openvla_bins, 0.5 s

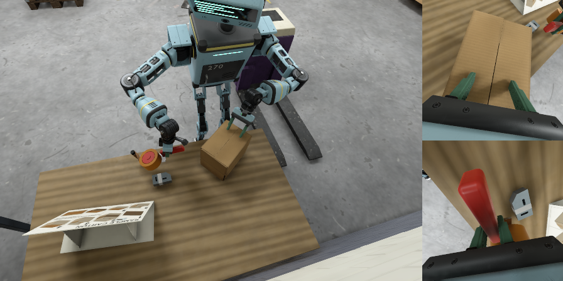R -236 67 1113, -20 59 78, 7 80 -59, 22. L 128 -49 1118, -40 83 40, -80 -53 28, 72. Base. Camera 1115, 5 -53 -84

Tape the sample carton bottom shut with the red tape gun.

171 127 73 119 200 119 0 128 128 128 128 128 128 166 128 128 128
